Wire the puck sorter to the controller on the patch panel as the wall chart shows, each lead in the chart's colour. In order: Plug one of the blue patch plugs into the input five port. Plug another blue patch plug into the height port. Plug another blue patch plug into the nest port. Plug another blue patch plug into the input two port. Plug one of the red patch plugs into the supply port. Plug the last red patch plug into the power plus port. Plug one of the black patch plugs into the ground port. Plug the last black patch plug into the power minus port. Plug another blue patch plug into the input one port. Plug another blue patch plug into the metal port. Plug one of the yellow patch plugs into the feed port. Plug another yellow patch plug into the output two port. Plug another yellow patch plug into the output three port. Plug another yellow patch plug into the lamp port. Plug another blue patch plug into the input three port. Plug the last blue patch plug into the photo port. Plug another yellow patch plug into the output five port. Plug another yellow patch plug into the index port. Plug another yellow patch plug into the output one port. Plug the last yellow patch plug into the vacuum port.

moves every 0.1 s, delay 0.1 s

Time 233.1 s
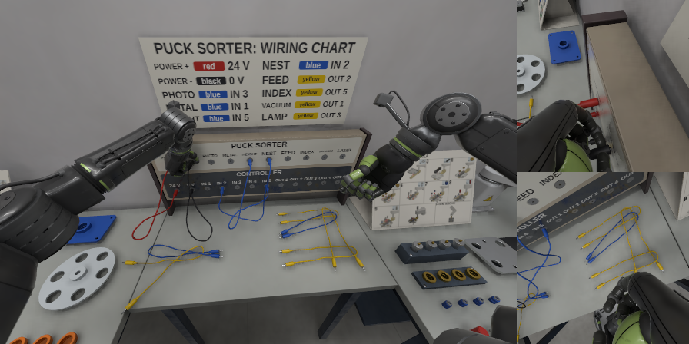C536 R546570330418549470531582548014t517527606i517567608m507543574r490540566l479540559e624555278 L441589382529578555590458511001t516465606i519444609m507455563r490457555l478458551e417554291 E483536

hold
L500498502
L500498498
L500498494
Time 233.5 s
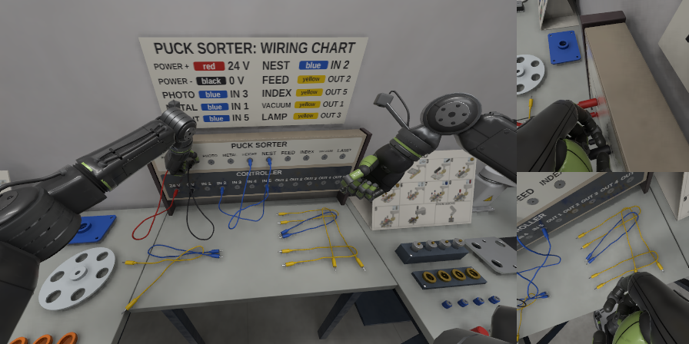C536 R546570330418549470531582548014t517527606i517567608m507543574r490540566l479540559e624555278 L441589382529578555590458511001t516465606i519444609m507455563r490457555l478458551e416554291 E483536

L500498493
hold
hold
L500498495
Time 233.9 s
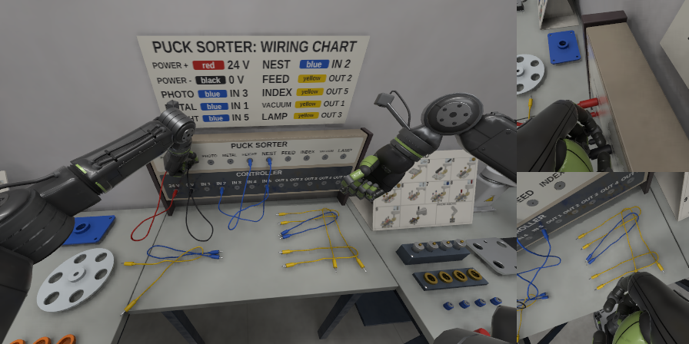C536 R546570329418549470531582548014t517527606i517567608m507543574r490540566l479540559e625555276 L441589380530578556590458511001t518465607i519444609m507455563r490457555l478458551e415554289 E483536

hold
hold
L500498497
L500498498
